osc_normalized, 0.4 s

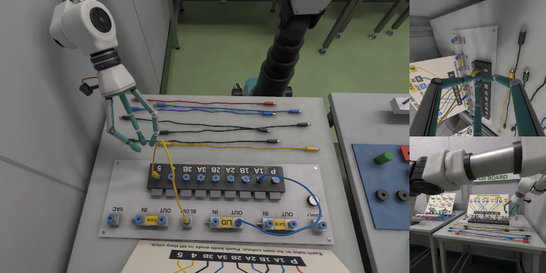R 524 -540 125, 60 23 -77, -71 59 -38, 26, tips 0 -20 199, 16 10 199, -17 10 199. Base. Camera 762 -381 654, -43 0 -90, 3 100 -1

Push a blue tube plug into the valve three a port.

[-0.167, -0.029, 0.012, -0.291, 0.221, 0.172, 0.71, 0.000, -0.009, 0.010, 0.029, 0.015, 0.013, -0.026, 0.014, 0.012, 0.000, 0.000, 0.000]
